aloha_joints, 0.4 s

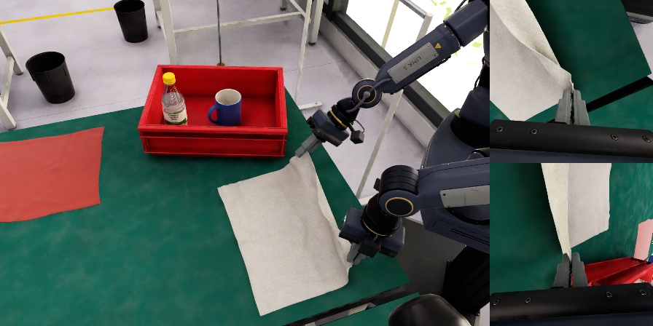R joints -63 61 -27 89 -125 -9 42, 491 236 75, 48 48 -74, 53 51 68, 2. L joints 123 20 91 119 130 -51 -91, 280 469 74, 10 9 -99, -99 -10 -11, 2. Torso joints 478. Camera 323 910 791, 30 -60 -75, -89 -46 1
[2.144, 0.347, 1.587, 2.085, 2.262, -0.887, -1.580, 0.02, -1.101, 1.057, -0.472, 1.560, -2.179, -0.155, 0.732, 0.02, 0.478]

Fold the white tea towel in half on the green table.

[2.134, 0.349, 1.570, 2.117, 2.247, -0.877, -1.575, 0.03, -1.102, 1.053, -0.464, 1.588, -2.231, -0.150, 0.776, 0.03, 0.478]
